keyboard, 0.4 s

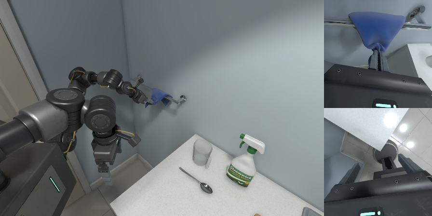R -149 442 318, 0 100 0, -1 0 -100, 110. L -61 525 850, 68 63 38, 48 0 -88, 4. Camera 1618, 1 56 83, 100 -2 0

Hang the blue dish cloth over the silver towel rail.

L> f1 z40
